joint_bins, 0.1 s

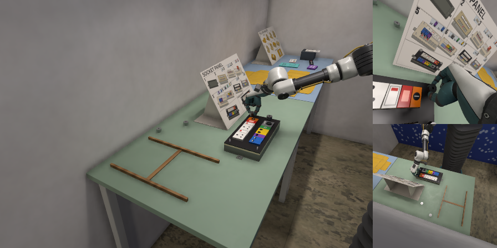R joints -12 53 70 23 -42 62, 316 -691 66, 0 0 -100, 53 -85 0, 9, tips 16 29 125, 17 63 125, 7 45 69, -10 42 62, -21 41 56. Torso joints 454. Base. Camera 667 354 599, -2 -87 -48, -100 5 -4

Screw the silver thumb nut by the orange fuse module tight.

128 128 128 128 128 128 0 125 113 133 125 143 133 128 128 128 128 128 128 128 128 128 128 128 128 128
